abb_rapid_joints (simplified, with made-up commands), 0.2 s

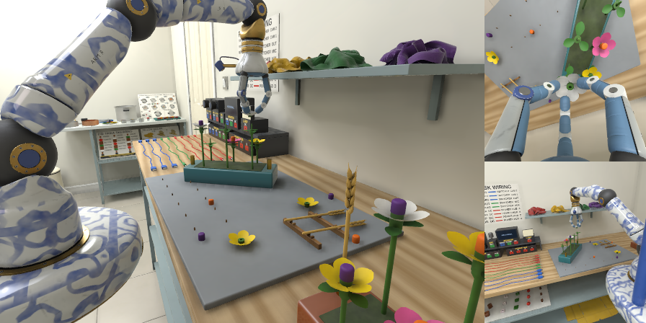R joints -32 40 -25 52 14 96 -20, 567 185 247, -7 -4 -100, 84 54 -8, 29, tips 0 -18 147, 25 15 146, -18 10 147. Torso joints 538. Base. Camera 222 -549 323, 38 88 -28, 92 -40 -3
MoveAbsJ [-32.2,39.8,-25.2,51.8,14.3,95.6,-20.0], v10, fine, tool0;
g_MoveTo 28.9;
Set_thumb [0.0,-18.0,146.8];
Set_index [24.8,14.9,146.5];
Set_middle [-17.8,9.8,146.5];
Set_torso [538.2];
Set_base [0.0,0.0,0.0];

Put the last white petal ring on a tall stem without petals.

MoveAbsJ [-33.8,40.0,-28.4,53.0,16.4,94.7,-21.2], v80, fine, tool0;
g_MoveTo 14.2;
Set_thumb [0.0,-13.7,145.1];
Set_index [19.9,10.9,145.3];
Set_middle [-13.2,7.2,144.5];
Set_base [-0.1,-0.1,0.0];
